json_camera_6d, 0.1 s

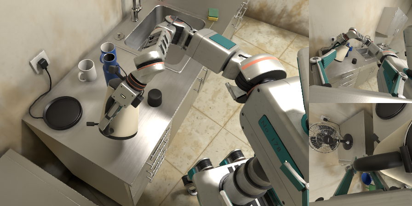R -170 67 804, -59 69 41, 25 -33 91, 23. L 211 161 501, -36 -70 61, 93 -33 18, 144. Camera 990, 2 -55 -84
{"right": {"position": [-0.170, 0.067, 0.804], "rotation": [-0.767, -0.641, -0.023, 0.249, -0.331, 0.910], "gripper": 0.023}, "left": {"position": [0.211, 0.161, 0.501], "rotation": [-0.076, -0.635, -0.769, 0.929, -0.326, 0.177], "gripper": 0.144}}

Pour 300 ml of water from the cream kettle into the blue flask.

{"right": {"position": [-0.198, 0.026, 0.791], "rotation": [-0.776, -0.631, -0.024, 0.220, -0.305, 0.927], "gripper": 0.000}, "left": {"position": [0.212, 0.161, 0.500], "rotation": [-0.075, -0.635, -0.769, 0.929, -0.325, 0.178], "gripper": 0.144}}
